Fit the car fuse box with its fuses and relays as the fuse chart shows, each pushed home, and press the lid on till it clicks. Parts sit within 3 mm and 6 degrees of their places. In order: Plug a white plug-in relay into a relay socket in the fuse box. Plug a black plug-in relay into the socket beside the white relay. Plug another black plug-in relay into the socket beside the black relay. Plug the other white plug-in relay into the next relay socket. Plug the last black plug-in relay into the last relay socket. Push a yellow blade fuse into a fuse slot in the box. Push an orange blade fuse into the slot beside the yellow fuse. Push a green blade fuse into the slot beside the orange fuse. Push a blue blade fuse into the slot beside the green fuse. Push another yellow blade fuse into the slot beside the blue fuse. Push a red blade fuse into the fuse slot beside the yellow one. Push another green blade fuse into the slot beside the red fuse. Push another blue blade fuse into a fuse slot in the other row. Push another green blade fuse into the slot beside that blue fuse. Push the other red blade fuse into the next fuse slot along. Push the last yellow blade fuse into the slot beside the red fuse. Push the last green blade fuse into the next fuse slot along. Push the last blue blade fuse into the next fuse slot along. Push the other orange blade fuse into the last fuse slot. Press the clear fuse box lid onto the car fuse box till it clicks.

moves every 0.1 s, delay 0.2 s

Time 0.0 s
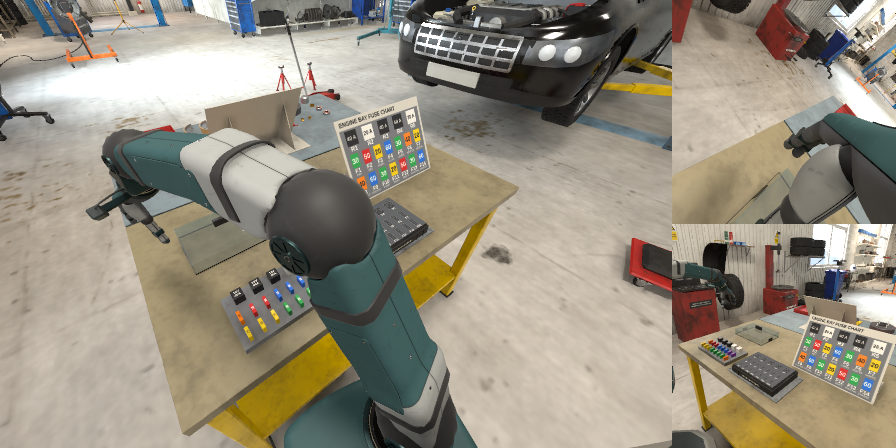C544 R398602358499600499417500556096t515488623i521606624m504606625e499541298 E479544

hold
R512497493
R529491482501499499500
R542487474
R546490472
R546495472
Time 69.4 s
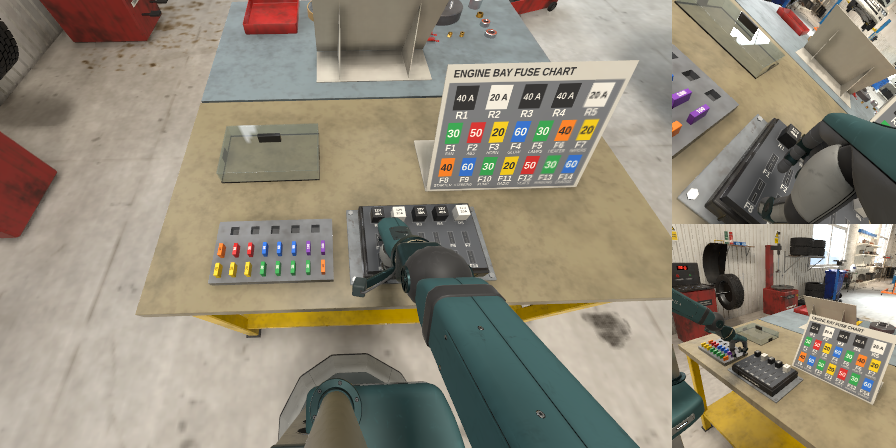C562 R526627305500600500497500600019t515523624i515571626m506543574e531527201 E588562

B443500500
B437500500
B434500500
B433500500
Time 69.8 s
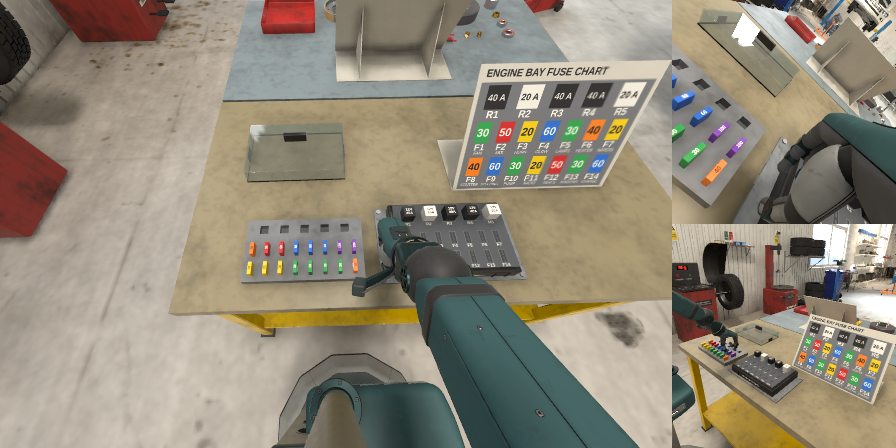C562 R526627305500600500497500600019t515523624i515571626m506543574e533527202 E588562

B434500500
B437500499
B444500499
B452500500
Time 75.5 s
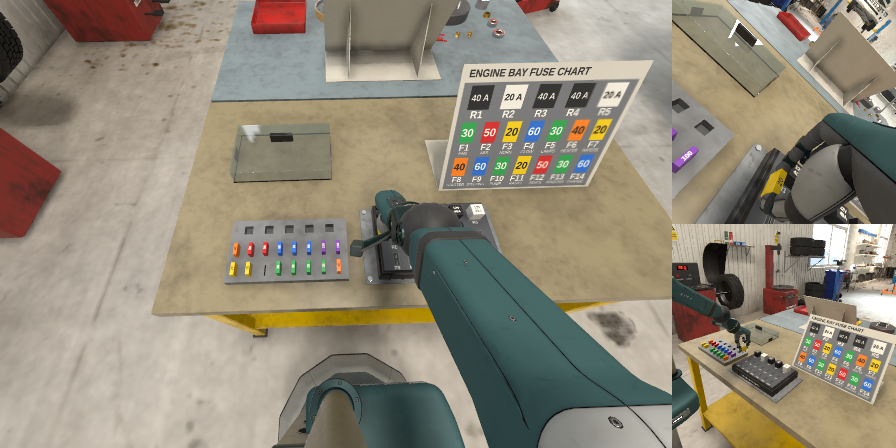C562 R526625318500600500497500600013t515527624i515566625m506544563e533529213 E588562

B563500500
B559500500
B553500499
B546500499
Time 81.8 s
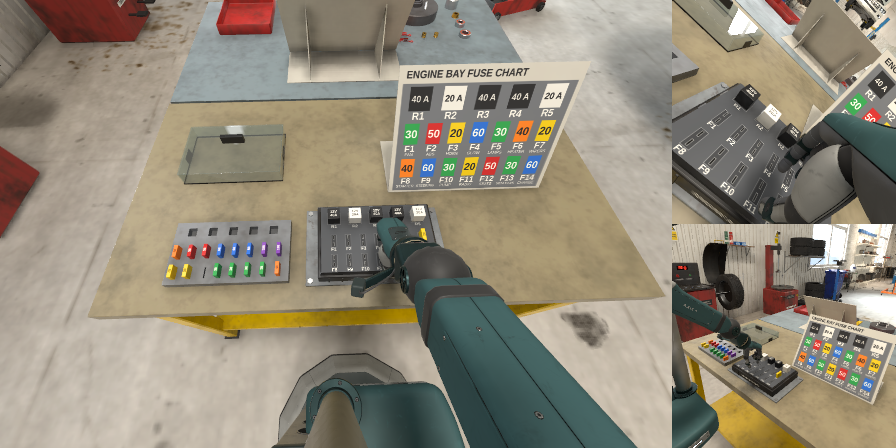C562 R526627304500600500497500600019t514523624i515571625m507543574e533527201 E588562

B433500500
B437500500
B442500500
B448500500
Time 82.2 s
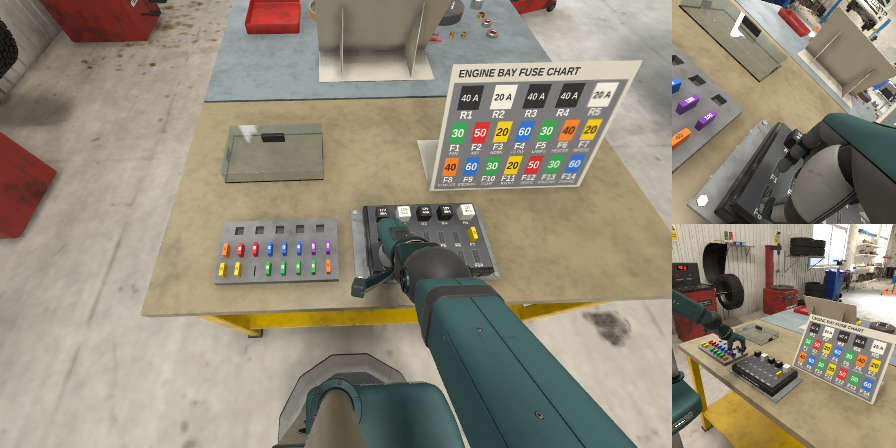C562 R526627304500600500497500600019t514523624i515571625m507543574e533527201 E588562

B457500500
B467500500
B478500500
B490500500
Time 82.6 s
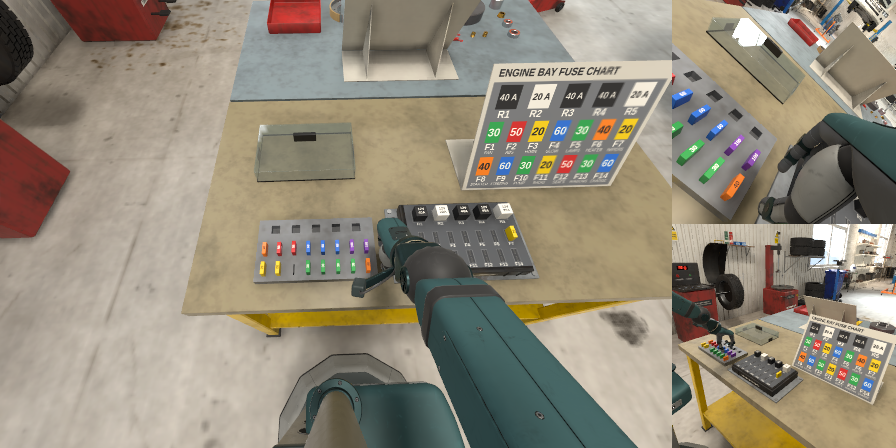C562 R526627304500600500497500600019t514523624i515571625m507543574e534527201 E588562

hold
hold
R499517500 B500500500
R498534499
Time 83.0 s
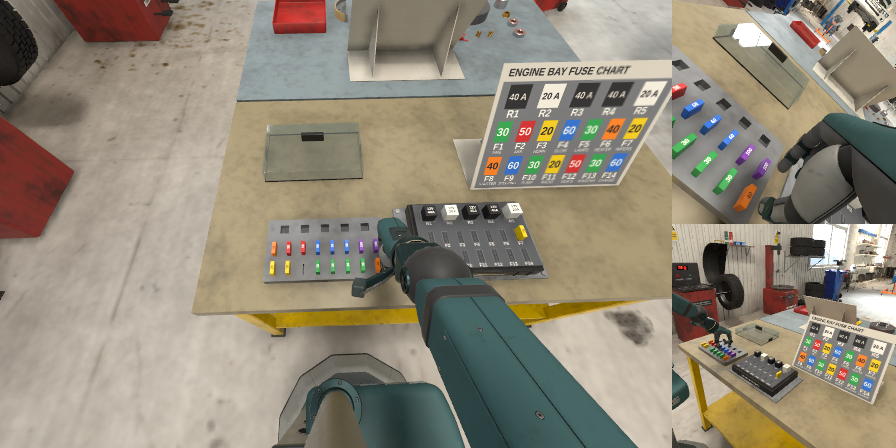C562 R526627304500600500497500600019t514523624i515571625m507543574e533527201 E588562

R499536500
R500526500500500500500
R500517499
R500510499
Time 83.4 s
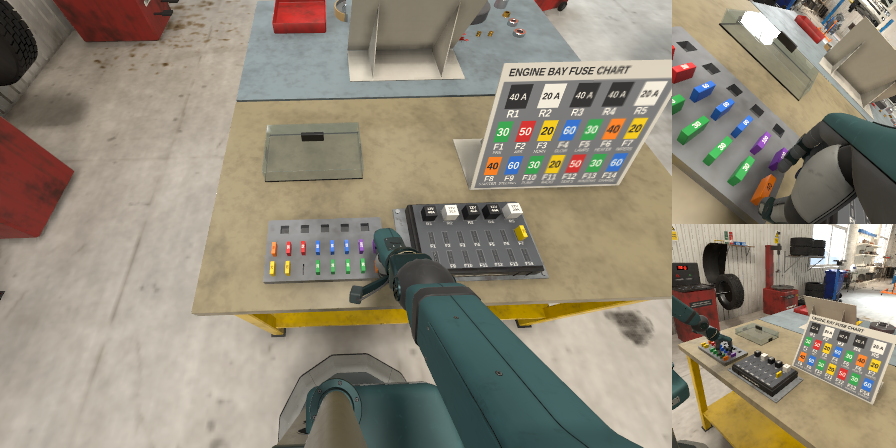C562 R526641304500600500497500600019t514523624i515571625m507543574e533528211 E588562

R500505500
R500502500
hold
hold
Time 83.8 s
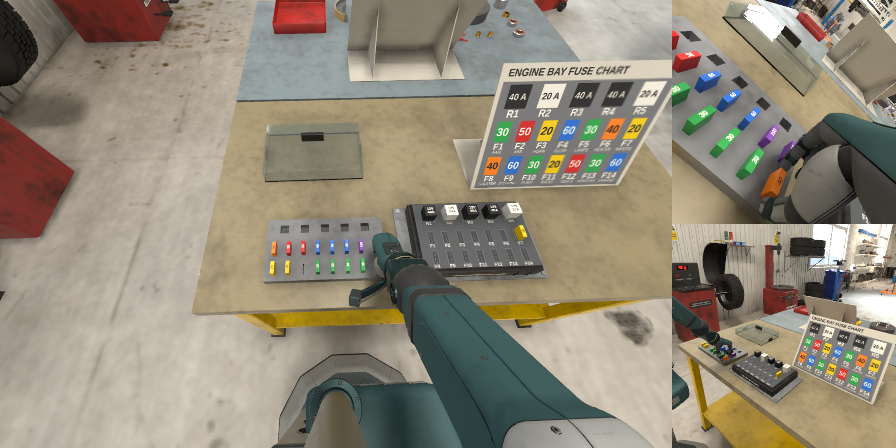C562 R526643304500600500497500600018t514523624i515570625m507543574e533529213 E588562

Rt501511500i501489500
hold
Rt501511500i501489500
Rt500502499i500497499
Rt501506498i501493497m500500498
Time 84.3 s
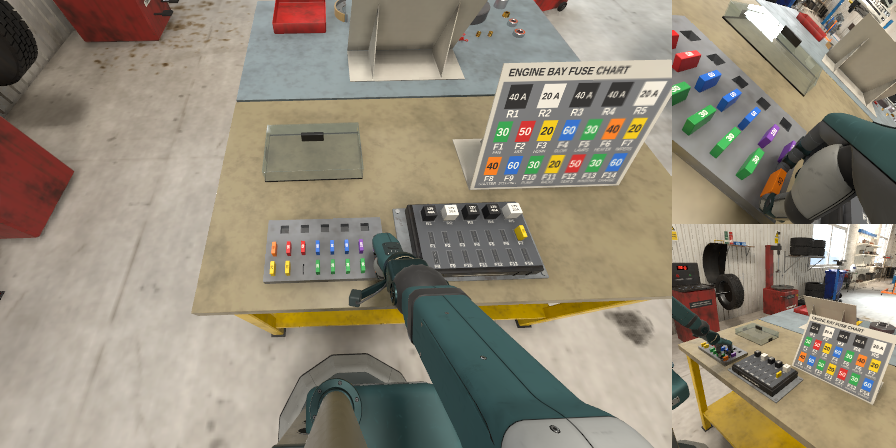C562 R526643304500600500497500600013t515527625i515566627m507543574e533529213 E588562

Rt501510496i502489495m500500497
R500497500t501511497m500500497
R500491500t501513497i501488497m500500497
R500478501m500500497
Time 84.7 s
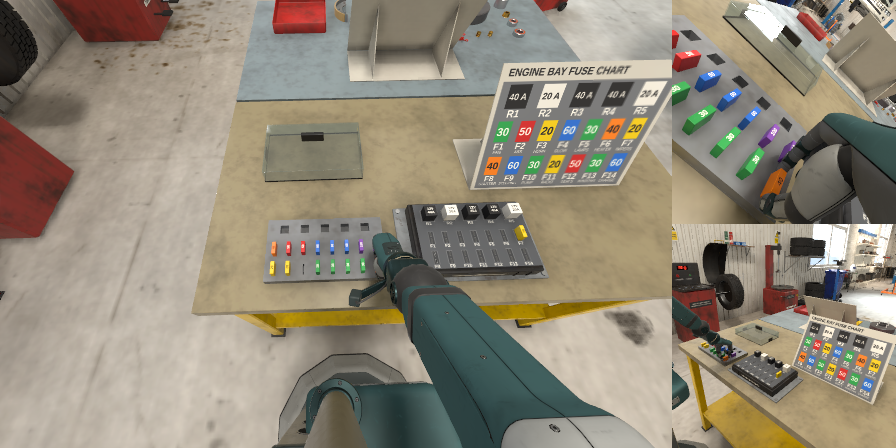C562 R526642304500600500497500600013t515526624i516566625m507543571e533529212 E588562

R500463504m500500497
R500460511
R500472520i502487497m500500497
R500485528
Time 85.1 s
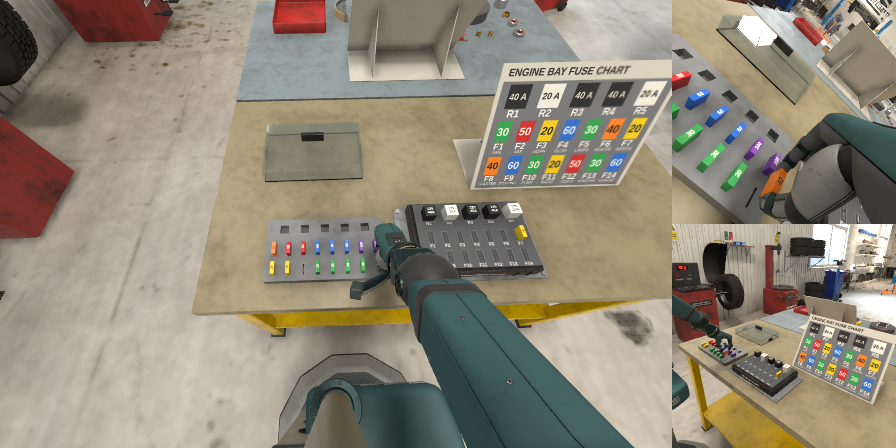C562 R526628308500600500497500600012t515527624i515566625m507543568e533527205 E588562

R500492531m500500497
R500496524
R500499512m500501498
hold
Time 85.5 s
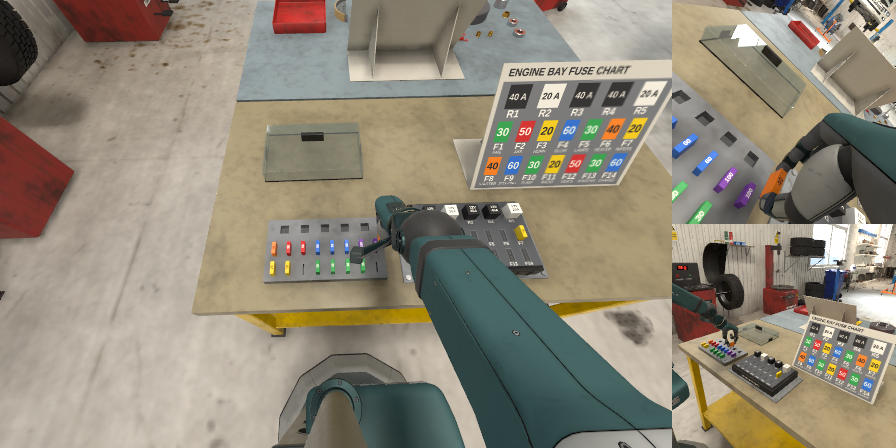C562 R526625318500600499497501600012t515527624i515566626m507543565e533529213 E588562

hold
Rm500501499
B502500500
B511500500
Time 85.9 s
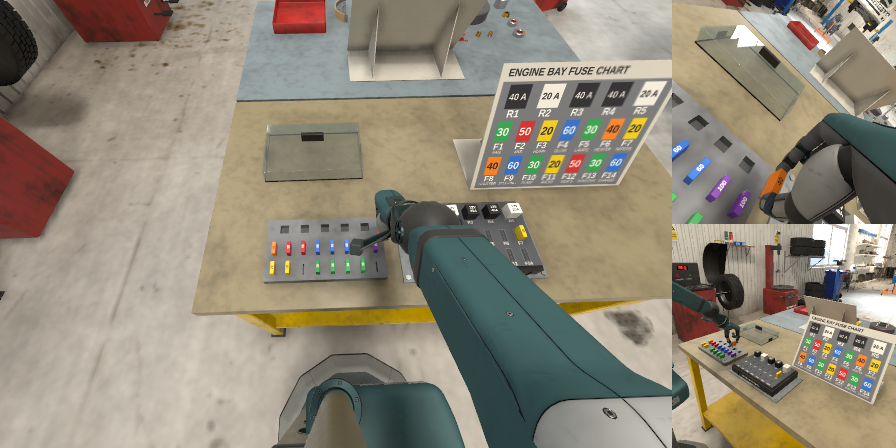C562 R526625319500600500497500600013t515527624i515566626m507545564e533529213 E588562

B523500500
B535500500
B545500500
B554500500
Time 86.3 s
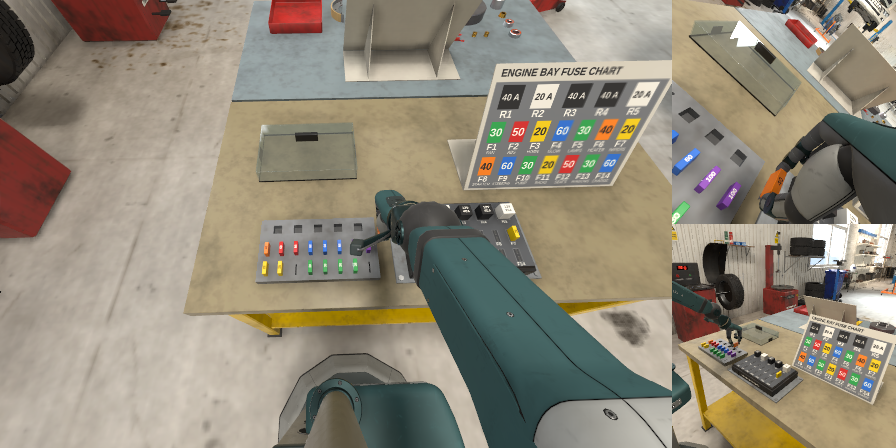C562 R526625319500600500497500600013t515527624i515566626m507545563e531529213 E588562

B561500500
B565500500
B567500500
B566500500
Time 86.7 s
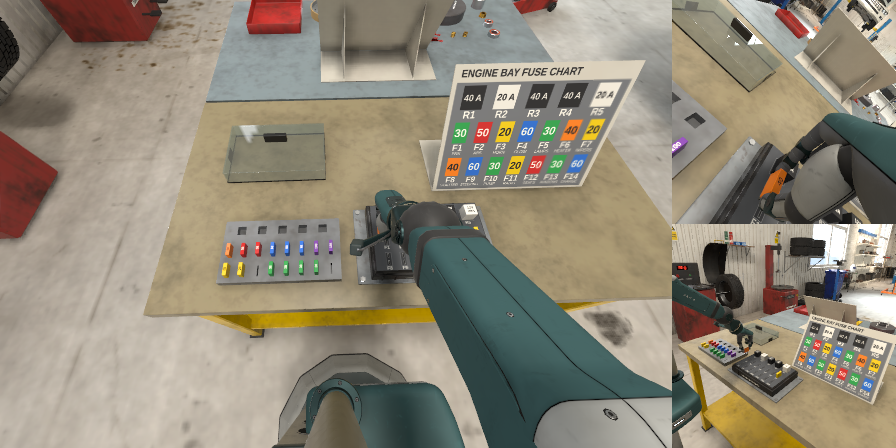C562 R526625319500600500497500600013t515527624i515566626m507545563e529529213 E588562

B563500500
B559500500
B552500500
B542500500
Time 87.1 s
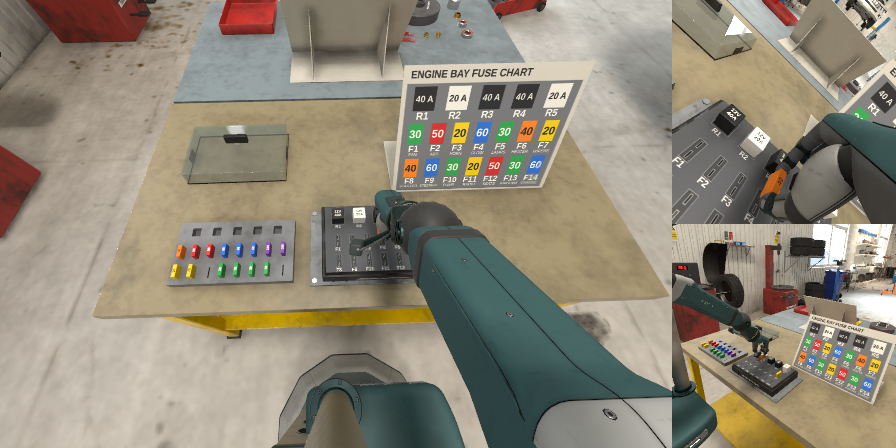C562 R526625319500600500497500600013t515527624i515566626m507545563e530529213 E588562

B531500500
B519500500
hold
hold
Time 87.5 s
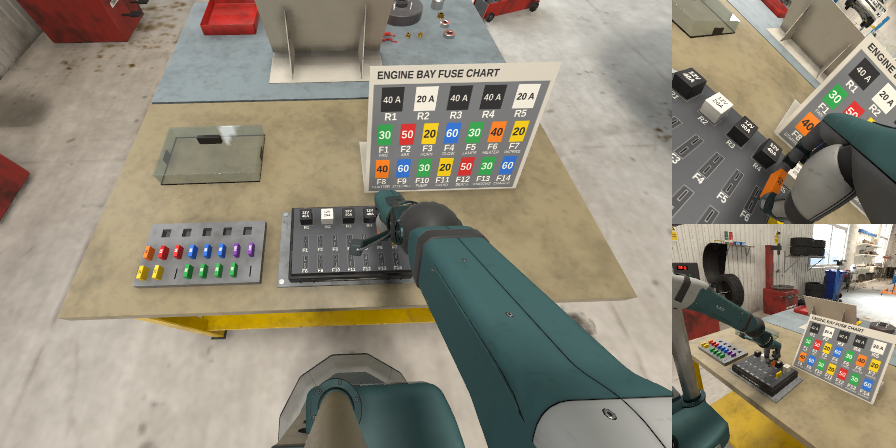C562 R525625319500600500497500600013t515527624i515566626m507545563e532529213 E588562

R499501500 B500500500
R500507499t501517496i503483495
R499512499500499500500t501518495i503482494
R497514499
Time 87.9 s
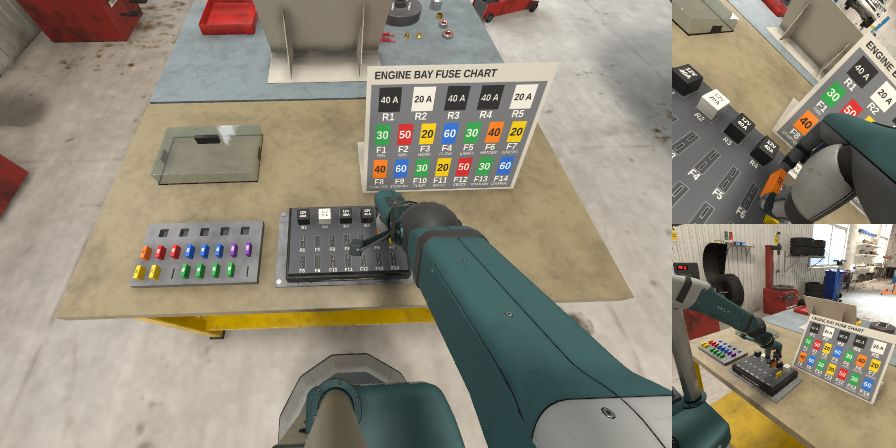C562 R525627318500600500497500600013t515527624i515566626m507545563e532529214 E588562

R499511499
R500506499
R500502500
hold
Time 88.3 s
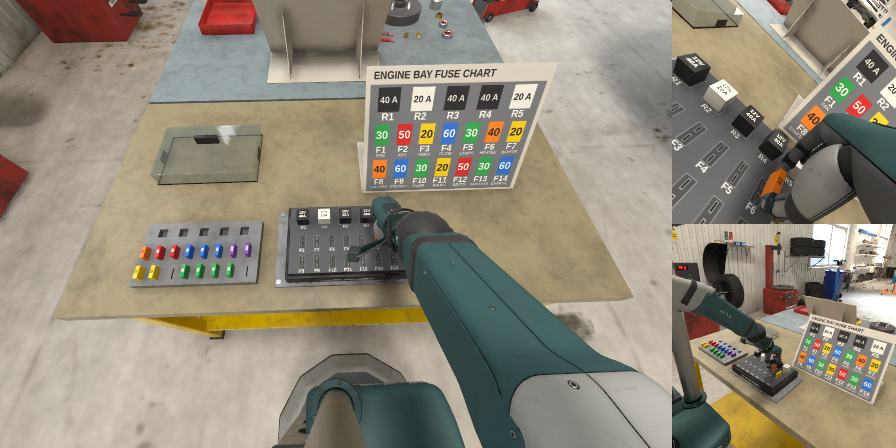C562 R525631318500600500496500600013t515527624i515565625m507545563e532529216 E588562

hold
R500500500
R500502500
R500505500
R500507500
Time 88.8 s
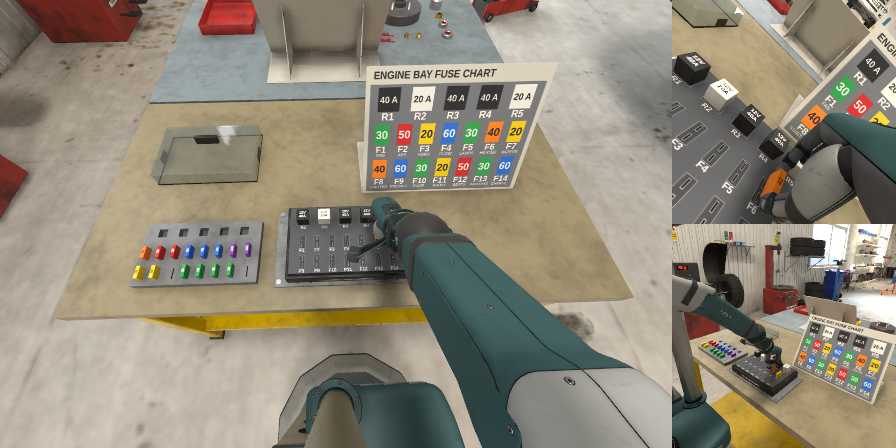C562 R525632318500600500496500600013t515527624i515565625m507545563e533530217 E588562

R500505500
hold
hold
R500507500t501521493i503479493
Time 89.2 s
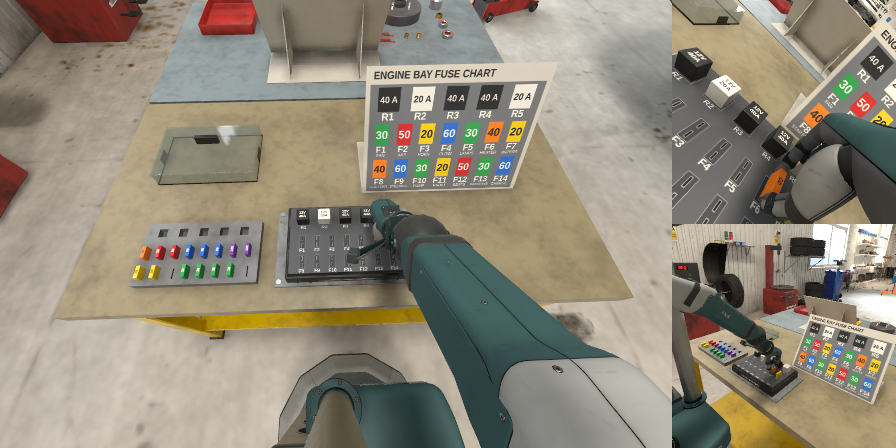C562 R525633319500600500496500600013t515527624i515565625m507545563e532530218 E588562

R500512500t502522493
R500512500
R500510499
R500508499
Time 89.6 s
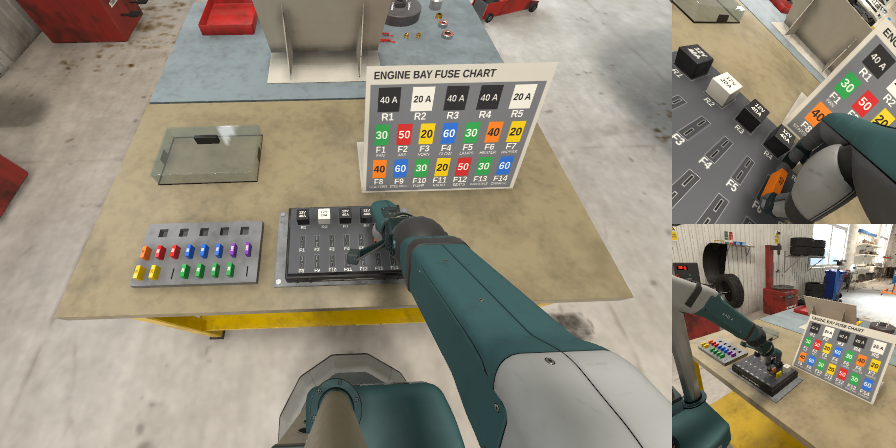C562 R525636319500600500496500600013t514527624i515565625m507545563e532530220 E588562

hold
hold
R500504499t501511497i502489497
R500502499t500501500i500499500
R500501499t500498500i500502500
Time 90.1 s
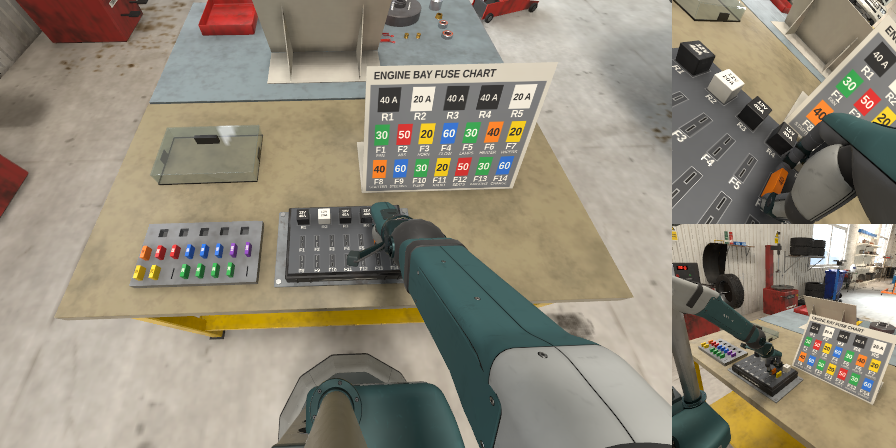C562 R525636319500600500496500600013t514527624i515566625m507545563e532530220 E588562

R500498499t500496500i500504500
R500489500t500496500
R500479499
R500478494i500501500m500499503
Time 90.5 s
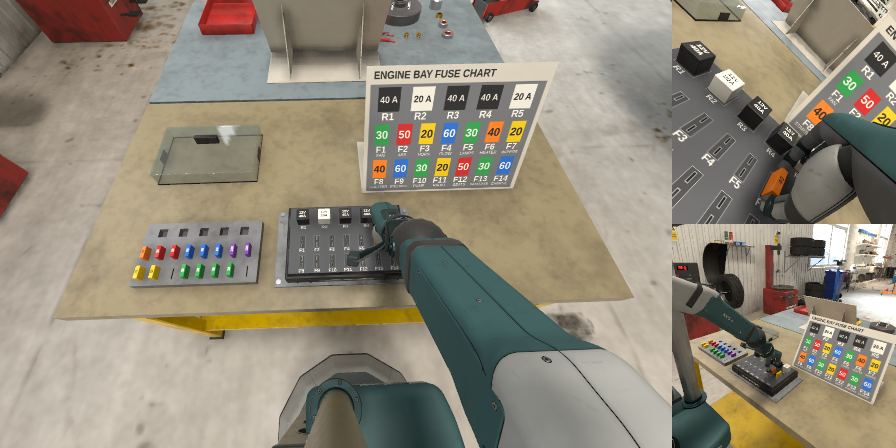C562 R525634318500600500496500600018t514524624i515570625m507545563e532530218 E588562

R501483487i500501500m500499507
R502491472m500498507
R503498460500501500500t501500500m499500506
R502500470m499500502
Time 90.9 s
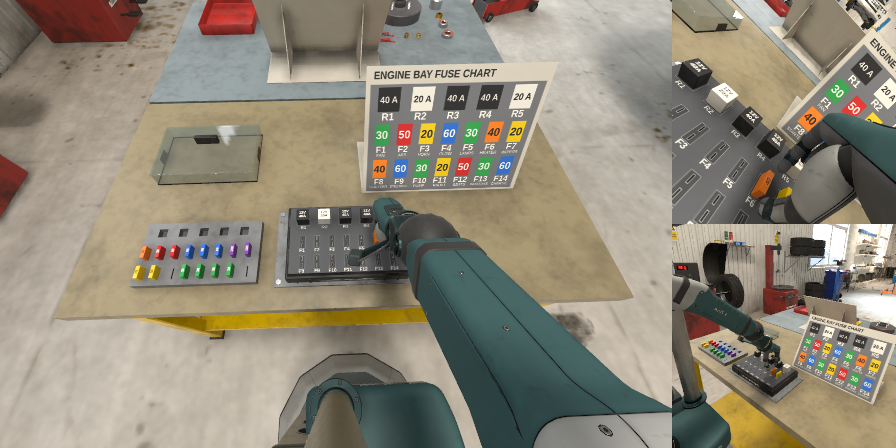C562 R525627312500600500496500600020t514522624i515571626m507544569e533528208 E588562

R501501488m500500502
R500501500m500500502
hold
Rm500500502
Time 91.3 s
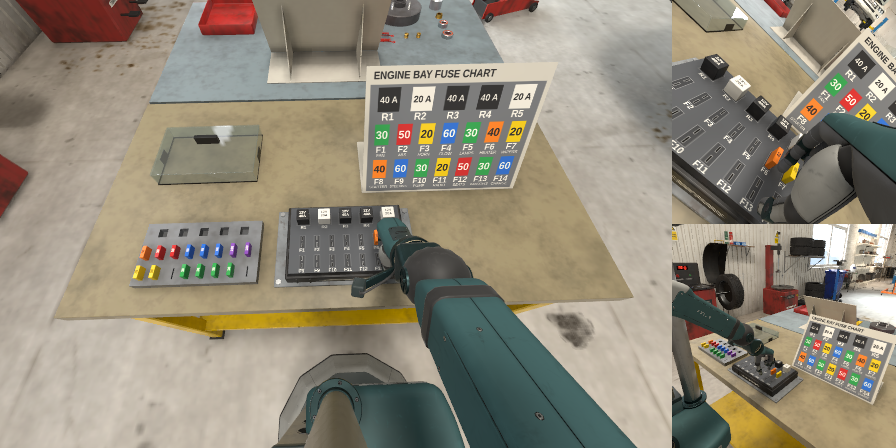C562 R526627305500600500497500600020t515522624i515571626m506543572e533527201 E588562

hold
B497500500
B490500500
B479500500
